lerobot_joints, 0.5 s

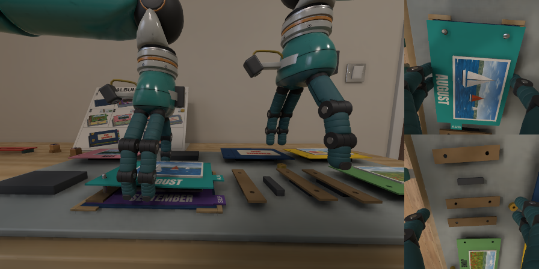R joints 122 70 -77 124 106 -88 81, 410 -140 81, 0 0 -100, 100 -1 0, 123, tips 0 -71 146, 12 69 147, -12 69 146. L joints 118 56 -78 118 101 -89 -92, 410 81 37, -4 5 -100, 100 1 -4, 105, tips 0 62 146, 12 -60 147, -12 -60 147. Torso joints 380. Base. Head 1 6. Camera 187 2 117, 99 2 -10, 2 -100 0
{"right_j1.pos": 121.8, "right_j2.pos": 70.4, "right_j3.pos": -76.7, "right_j4.pos": 123.7, "right_j5.pos": 106.0, "right_j6.pos": -87.9, "right_j7.pos": 81.2, "right_grip.pos": 97, "right_thumb_x.pos": 0.0, "right_thumb_y.pos": -70.7, "right_thumb_z.pos": 145.5, "right_index_x.pos": 11.5, "right_index_y.pos": 69.2, "right_index_z.pos": 146.7, "right_middle_x.pos": -11.5, "right_middle_y.pos": 68.8, "right_middle_z.pos": 146.4, "left_j1.pos": 118.0, "left_j2.pos": 55.9, "left_j3.pos": -77.5, "left_j4.pos": 117.8, "left_j5.pos": 100.8, "left_j6.pos": -88.7, "left_j7.pos": -91.7, "left_grip.pos": 83, "left_thumb_x.pos": 0.0, "left_thumb_y.pos": 61.9, "left_thumb_z.pos": 145.7, "left_index_x.pos": 11.5, "left_index_y.pos": -59.8, "left_index_z.pos": 146.6, "left_middle_x.pos": -11.5, "left_middle_y.pos": -60.1, "left_middle_z.pos": 146.9, "t1.pos": 380.3, "forward.pos": 0.0, "left.pos": 0.0, "turn_left.pos": 0.0, "pan.pos": 1.2, "tilt.pos": 5.8}

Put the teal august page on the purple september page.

{"right_j1.pos": 121.8, "right_j2.pos": 70.4, "right_j3.pos": -76.7, "right_j4.pos": 123.7, "right_j5.pos": 106.0, "right_j6.pos": -87.9, "right_j7.pos": 81.2, "right_grip.pos": 97, "right_thumb_x.pos": 0.0, "right_thumb_y.pos": -70.9, "right_thumb_z.pos": 145.6, "right_index_x.pos": 11.5, "right_index_y.pos": 69.1, "right_index_z.pos": 146.8, "right_middle_x.pos": -11.5, "right_middle_y.pos": 69.5, "right_middle_z.pos": 146.3, "left_j1.pos": 116.3, "left_j2.pos": 57.3, "left_j3.pos": -77.4, "left_j4.pos": 120.4, "left_j5.pos": 97.7, "left_j6.pos": -85.9, "left_j7.pos": -90.7, "left_grip.pos": 71, "left_thumb_x.pos": 0.0, "left_thumb_y.pos": 52.8, "left_thumb_z.pos": 147.0, "left_index_x.pos": 11.5, "left_index_y.pos": -53.1, "left_index_z.pos": 147.3, "left_middle_x.pos": -11.5, "left_middle_y.pos": -54.2, "left_middle_z.pos": 148.0, "t1.pos": 380.3, "forward.pos": 0.0, "left.pos": -0.2, "turn_left.pos": 0.0, "pan.pos": 1.3, "tilt.pos": 5.8}
